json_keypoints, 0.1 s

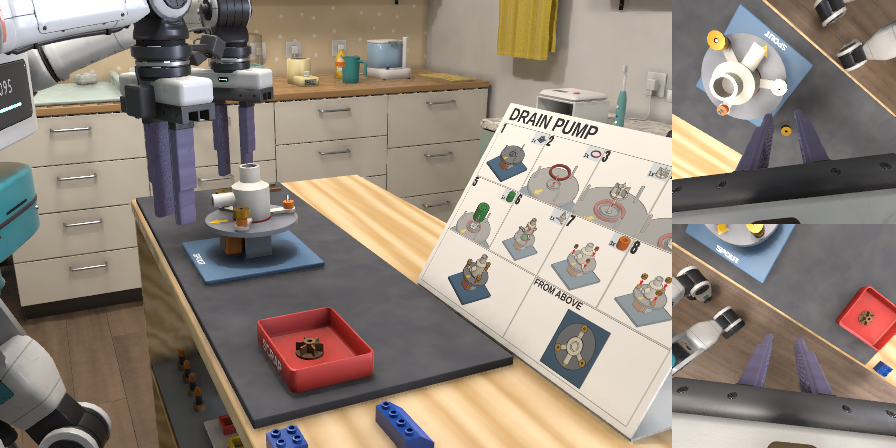R 445 -260 163, 0 0 -100, 71 -71 0, 34. L 492 41 140, 0 0 -100, -91 41 0, 33. Camera 613 -1081 416, 4 95 -32, 100 -4 0
{"right": {"points": [445.8, -260.1, 282.6, 426.4, -240.8, 162.7, 464.5, -279.1, 162.6]}, "left": {"points": [492.2, 40.7, 259.9, 468.1, 51.5, 139.9, 516.2, 30.1, 139.9]}}

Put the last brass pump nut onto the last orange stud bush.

{"left": {"points": [498.3, 53.2, 257.3, 472.9, 60.3, 137.3, 523.5, 46.3, 137.3]}}
